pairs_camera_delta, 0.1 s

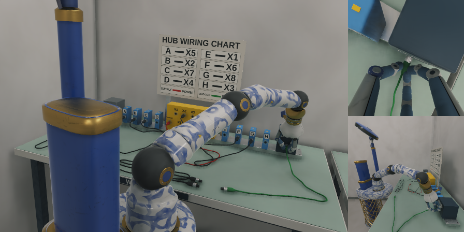R 488 136 1249, 9 78 62, 91 19 -37, 7, tips 0 -15 147, 4 9 143, -7 7 143. Base. Camera 545, 6 -95 -31

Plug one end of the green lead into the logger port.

position x=+3 y=-3 z=+6 rotation rx=+0.6 ry=+0.2 rz=-0.2 grip=+10 thumb thumb_x=+0 thumb_y=+27 thumb_z=-16 index index_x=-20 index_y=-18 index_z=-19 middle middle_x=+23 middle_y=-16 middle_z=-19 | base forward=+0 left=+0 turn_left=+0.0
